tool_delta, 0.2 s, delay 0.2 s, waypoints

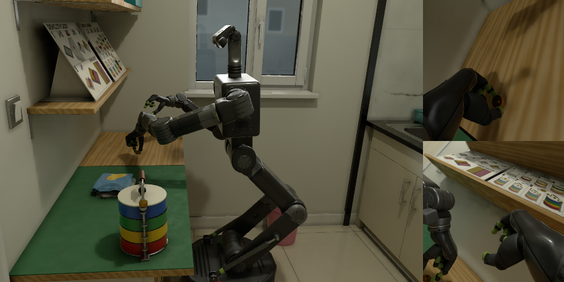R -329 462 1931, -61 57 -54, -43 -82 -38, 26, tips 15 18 124, 15 75 125, 7 43 74, -10 40 66, -22 39 59. L -376 657 1812, 0 100 0, 75 0 -66, 11, tips 15 -27 124, 16 -64 125, 7 -43 68, -10 -42 60, -21 -40 54. Base. Camera 700, 1 31 95, 100 -3 0

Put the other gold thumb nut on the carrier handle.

R501500500500501499501t500500500i500500500m500500498r500500500l500500499 L500500488500499500489t501494499i501505499m500500500r500500500l500500500 B500499500
